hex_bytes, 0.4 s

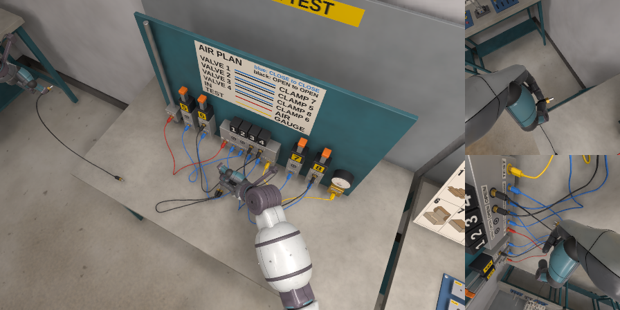R -80 972 458, -75 4 66, 3 100 -2, 8, tips 24 38 133, 26 78 135, 9 54 93. L -714 835 714, 52 85 -7, 72 -48 -50, 0, tips 25 -43 133, 27 -70 136, 9 -56 79. Base. Camera 1949, -3 88 47, 100 3 0

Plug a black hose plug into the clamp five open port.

7FF7FC7FD800800800EF28008008008008008008008008007CB76CB8F7CB8147A7FF37F68118007FF7FF802800800800800800800
